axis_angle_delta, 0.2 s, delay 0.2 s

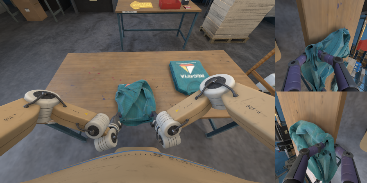R 342 -88 45, 70 16 -70, -70 -2 -71, 1, tips 0 5 143, 0 22 145. L 336 106 45, 71 -7 -70, 70 3 72, 3, tips 0 -6 143, 0 -25 145. Base. Head 0 54. Camera 87 0 647, 59 0 -81, 0 -100 0

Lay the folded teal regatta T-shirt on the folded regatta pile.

right position: 0.0 0.0 0.0; gripper: 0.0; thumb: 0.0 1.8 -1.2; index: 0.0 -3.0 -1.3
left position: 0.1 0.0 0.0; rotation: -0.39 0.91 -0.16 0.1; gripper: 0.0; thumb: 0.0 -1.6 -1.1; index: 0.0 3.0 -1.3
base: -3.5 0.0 0.0
head: -0.1 -0.1
